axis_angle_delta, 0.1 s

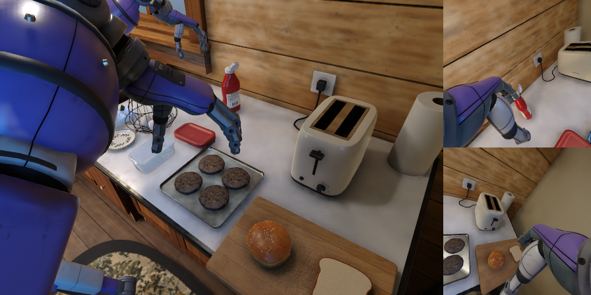R 456 5 367, 0 0 -100, 100 0 0, 96, tips 15 -12 123, 21 106 124, 4 106 125, -13 107 122. L 453 580 304, 9 -15 -99, -91 -40 -2, 71, tips 15 -5 124, 21 -90 125, 4 -91 125, -12 -92 122. Camera 484 -301 613, 3 76 -65, 99 -10 -7

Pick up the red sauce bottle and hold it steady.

left position: 3.7 3.0 -1.4; rotation: -0.30 -0.24 0.92 7.6; gripper: 7.4; thumb: 0.0 0.2 0.0; index: 0.0 -0.1 0.0; middle: 0.0 0.0 0.0; ring: 0.0 0.0 0.0
